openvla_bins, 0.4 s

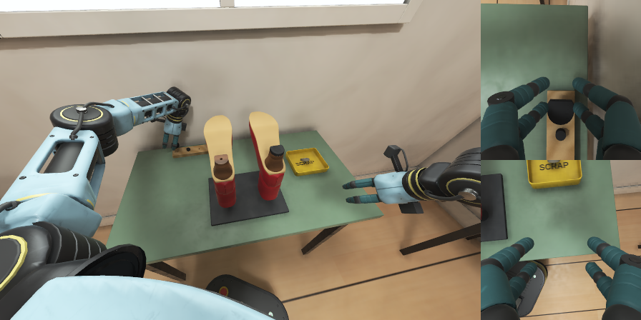R 338 88 441, -4 29 96, 100 -6 6, 64, tips 19 -40 131, 19 40 131, -19 41 131, -19 -40 131. L -317 -75 720, -42 66 63, -18 -74 65, 27, tips 19 22 131, 19 -21 131, -19 -24 131, -19 24 131. Base. Head 20 48. Camera 1300, 0 -67 -74

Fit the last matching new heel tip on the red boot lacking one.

128 128 128 128 128 128 147 128 128 128 128 128 128 128 128 128 128 128 128 130 123 119 129 132 133 62 128 128 128 128 128 128 128 130 127 128 126 127 128 128 128 128 128
